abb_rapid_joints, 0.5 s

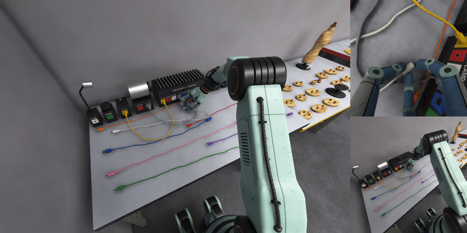R joints 23 39 77 -135 -63 123, 576 -95 20, 20 53 -82, 95 9 29, 18, tips 0 -14 147, 21 12 147, -11 7 146. Torso joints 165. Base. Camera 53 181 593, 62 -24 -75, -37 -93 0
MoveAbsJ [22.7,39.4,77.2,-135.3,-63.2,123.3], vmax, fine, tool0;
g_MoveTo 18.0;
Set_thumb [0.0,-13.6,147.1];
Set_index [21.4,12.4,146.9];
Set_middle [-10.8,6.8,145.7];
Set_torso [164.8];
Set_base [0.0,0.0,0.0];

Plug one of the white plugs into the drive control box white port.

MoveAbsJ [24.0,35.0,84.1,-131.6,-59.6,124.1], vmax, fine, tool0;
g_MoveTo 3.5;
Set_thumb [0.0,-10.3,145.5];
Set_index [21.5,12.3,146.8];
Set_middle [-8.8,2.8,144.0];
